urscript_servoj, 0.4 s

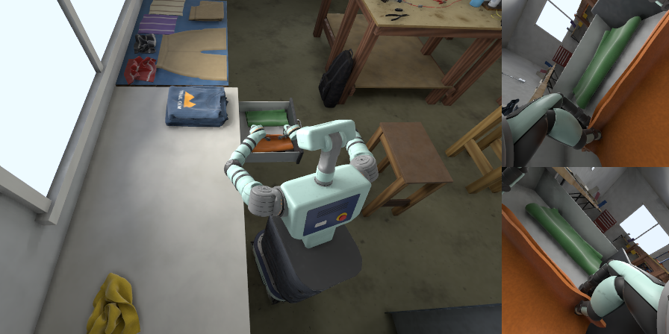R joints 74 45 -72 92 50 -88 117, 636 -156 696, 12 -4 -99, 95 -28 12, 4, tips 5 22 104, 18 37 104, 3 40 106. L joints 72 24 -55 67 40 -68 60, 694 46 696, 17 13 -98, -94 31 -12, 1, tips 18 -25 105, 18 -40 105, 3 -37 105. Torso joints 132. Base. Camera -230 469 1932, 48 -23 -85, -34 -94 6
servoj([1.2870, 0.7888, -1.2599, 1.6047, 0.8691, -1.5294, 2.0381]) # right
rq_move(242) # right
set_thumb([0.005, 0.022, 0.104]) # right
set_index([0.018, 0.037, 0.104]) # right
set_middle([0.003, 0.040, 0.106]) # right
servoj([1.2518, 0.4183, -0.9536, 1.1775, 0.6914, -1.1842, 1.0514]) # left
rq_move(251) # left
set_thumb([0.018, -0.025, 0.105]) # left
set_index([0.018, -0.040, 0.105]) # left
set_middle([0.003, -0.037, 0.105]) # left
set_torso([0.132])
set_base([0.000, 0.000, 0.0000])

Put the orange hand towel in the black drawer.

servoj([1.2710, 0.7532, -1.2778, 1.5190, 0.7600, -1.4509, 2.0284]) # right
rq_move(255) # right
set_thumb([0.018, 0.062, 0.085]) # right
set_index([0.014, 0.016, 0.090]) # right
set_middle([0.005, 0.026, 0.097]) # right
servoj([1.2538, 0.3792, -0.9754, 1.0663, 0.5933, -1.0356, 1.0326]) # left
rq_move(255) # left
set_thumb([0.017, -0.063, 0.086]) # left
set_index([0.013, -0.016, 0.090]) # left
set_middle([0.005, -0.026, 0.098]) # left
set_base([0.000, 0.000, -0.0007])
